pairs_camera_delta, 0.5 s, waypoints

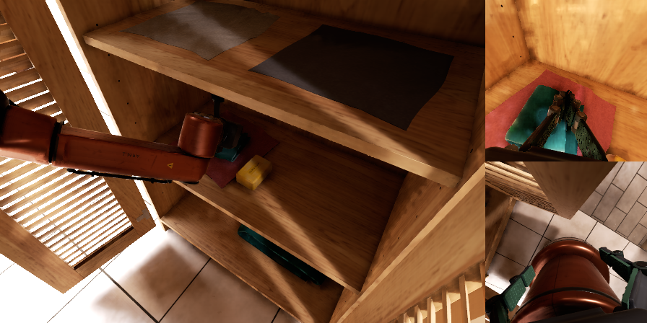R -46 463 293, 2 69 73, 17 71 -68, 138. L -21 -97 790, 23 -15 96, 93 33 -17, 6. Camera 550, -2 -69 -73

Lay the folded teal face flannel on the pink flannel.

R: position x=+0 y=+1 z=+0 rotation rx=-0.1 ry=+0.2 rz=-0.2 | L: position x=+14 y=-1 z=-19 rotation rx=+2.5 ry=-2.5 rz=+2.9 grip=-2
